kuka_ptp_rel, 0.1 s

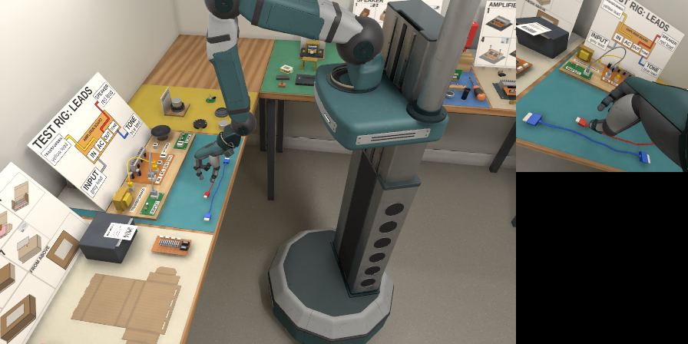R joints 9 65 125 -49 24, 486 -40 870, 12 23 -97, 88 -47 0, 12, tips 15 27 125, 15 66 126, 6 43 74. Torso joints 830. Base. Camera 425 836 1711, -9 -72 -69, -99 14 -2

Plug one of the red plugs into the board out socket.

PTP_REL {A1 -0.42, A2 1.66, A3 -1.40, A4 -0.30, A5 0.03}
GRIP(12.3)
